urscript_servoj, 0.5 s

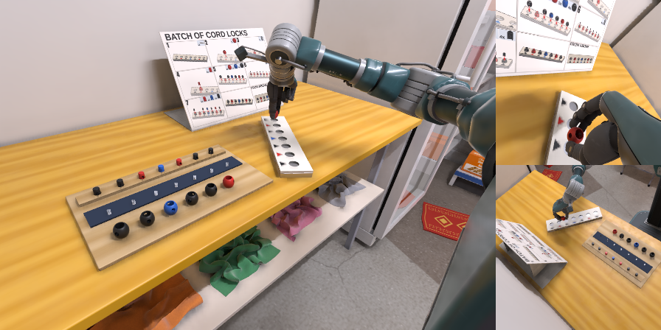R joints 75 55 -64 94 -136 102 -96, 601 -350 80, 0 1 -100, 55 -84 -1, 18, tips 15 29 125, 24 61 125, 6 63 125, -10 42 58, -22 41 53. Torso joints 530. Base. Camera 138 249 367, 57 -62 -53, -71 -70 4
servoj([1.3012, 0.9621, -1.1111, 1.6341, -2.3737, 1.7867, -1.6826])
rq_move(206)
set_thumb([0.015, 0.029, 0.125])
set_index([0.024, 0.061, 0.125])
set_middle([0.006, 0.063, 0.125])
set_ring([-0.010, 0.042, 0.058])
set_little([-0.022, 0.041, 0.053])
set_torso([0.530])
set_base([0.000, 0.000, 0.0000])

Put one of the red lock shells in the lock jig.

servoj([1.2923, 0.9140, -1.1318, 1.4557, -2.4278, 1.8033, -1.5826])
rq_move(246)
set_thumb([0.016, 0.037, 0.123])
set_index([0.024, 0.058, 0.124])
set_middle([0.007, 0.060, 0.125])
set_ring([-0.010, 0.043, 0.058])
set_little([-0.021, 0.041, 0.053])
set_base([0.000, 0.000, -0.0001])
